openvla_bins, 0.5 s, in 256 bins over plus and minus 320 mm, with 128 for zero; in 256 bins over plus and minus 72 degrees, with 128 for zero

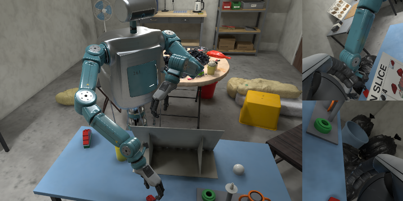R 8 384 893, 3 85 52, 71 35 -61, 47, tips 15 16 125, 24 78 125, 6 78 125. L 42 48 927, 3 86 52, 66 -41 64, 48, tips 15 -15 124, 24 -78 126, 6 -78 125. Base. Camera 859, -3 -86 -52

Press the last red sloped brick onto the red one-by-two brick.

127 130 129 128 128 128 125 128 128 128 128 128 128 128 128 128 128 128 128 128 128 128 128 128 128 128 128 128 128 128 128 128 128 128 128
